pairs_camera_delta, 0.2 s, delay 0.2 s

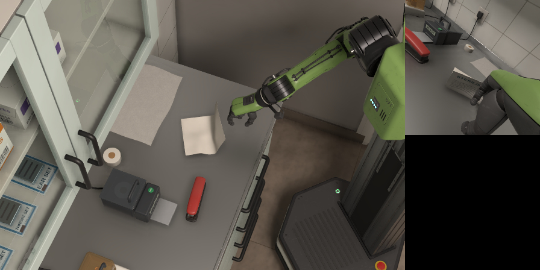R 125 -40 2268, -9 52 85, -100 -6 -6, 21, tips 15 22 125, 15 72 126, 6 43 74, -10 40 66. Camera 2065, 0 -47 -88

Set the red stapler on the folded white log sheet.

position x=+18 y=-5 z=-62 rotation rx=-1.3 ry=-1.4 rz=-0.1 grip=-1 thumb thumb_x=+0 thumb_y=+0 thumb_z=+0 index index_x=+0 index_y=+1 index_z=+0 middle middle_x=+0 middle_y=+0 middle_z=-1 ring ring_x=+0 ring_y=+0 ring_z=+0
